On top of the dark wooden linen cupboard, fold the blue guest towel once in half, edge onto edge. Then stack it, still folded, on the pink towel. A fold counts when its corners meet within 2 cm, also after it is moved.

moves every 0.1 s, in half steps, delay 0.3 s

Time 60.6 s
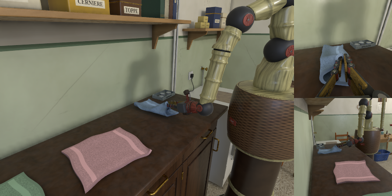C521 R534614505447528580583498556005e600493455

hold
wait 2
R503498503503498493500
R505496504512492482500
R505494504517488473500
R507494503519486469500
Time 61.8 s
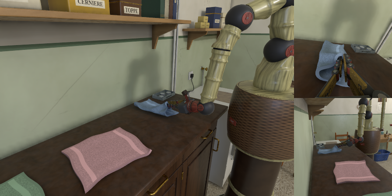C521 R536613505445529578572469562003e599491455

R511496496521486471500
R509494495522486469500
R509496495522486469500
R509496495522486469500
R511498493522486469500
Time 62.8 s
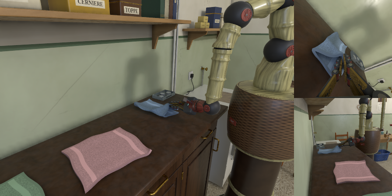C521 R540612501441529576527419552003e596489452

R505500494524486470500
R504498495523486472500
R504498495523486472500
R503498497524486470500
R503500497524486470500
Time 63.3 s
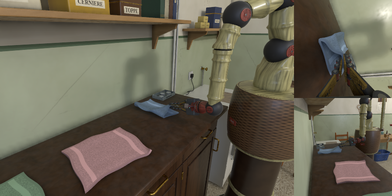C521 R541613499439528574496406533003e594489451

R503500500519488477500
Re436502484
hold
Re447504486
R502498501
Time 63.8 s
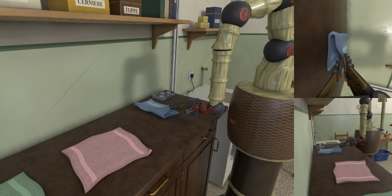C521 R541613498437529572474405515003e591488450

hold
hold
hold
R498502506
R497508507
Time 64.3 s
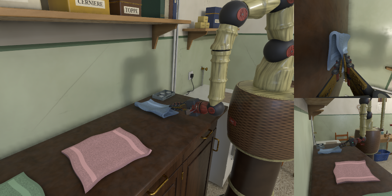C521 R541613498437529572474405515003e590489449

R494516511
R492518509
R494516508
R497512507500500500523
R501506506
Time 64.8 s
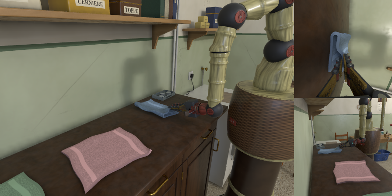C521 R539616499437529572474405515003e588492451

R502502504
hold
R502498501
hold
hold
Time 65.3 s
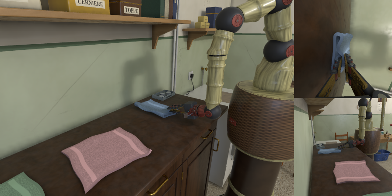C521 R539618500437529572474405515020e587494451

hold
hold
R502494501
R500488503
R500484503498500499500
R500482503495500496500
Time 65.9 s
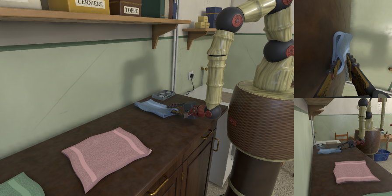C521 R539618500437529572474405515026e587494451

R504486498491500492500
R508490491486500489500
R517494483484500485500
R521494474484500485500
R527490463483500486500
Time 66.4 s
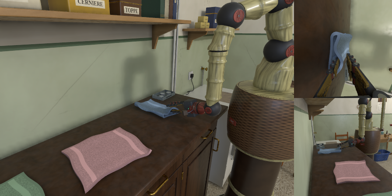C521 R539616499439534571470406519026e590486452

R530484457481500485500
R527478463481500485500
R523476472484500487500
R514484486491500492500
hold
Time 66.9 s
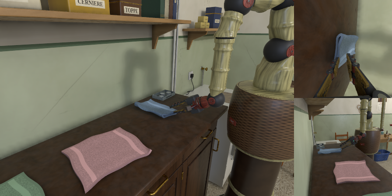C521 R545613490445553564457416533026e597472450

hold
hold
hold
hold
hold
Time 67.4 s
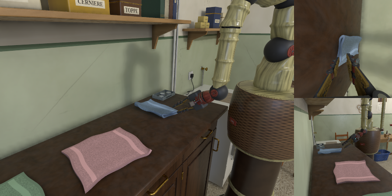C521 R546611488446558562455419537026e599468450

R502496504
hold
hold
hold
R501492506497500495500
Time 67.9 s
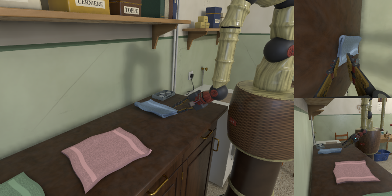C521 R547611488446558562455419537026e599468450

R498486512495498491497
R492478522491496482500
R492474532488492477500
R484466539483490473496
R485466544481488469500
